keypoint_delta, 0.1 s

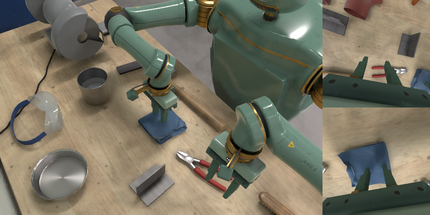R -5 721 557, 0 100 -1, -60 1 80, 33. L 133 617 275, -21 96 -16, -65 -2 76, 45. Camera 747, 0 78 63, 100 0 0

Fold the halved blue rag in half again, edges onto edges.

R506485482519499473479499533 L500500500
